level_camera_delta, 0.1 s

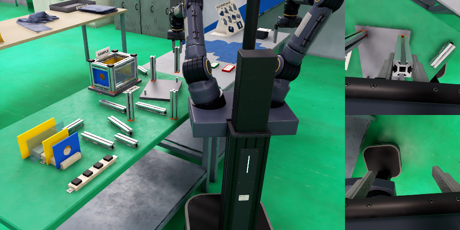R 593 537 1763, 0 100 0, 100 0 5, 110. L 27 671 1997, 0 100 0, 98 0 -18, 30. Base. Camera 888, 0 49 87, 100 0 0

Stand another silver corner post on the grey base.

R500500500500500500500 L498513492500500500490 B500500500
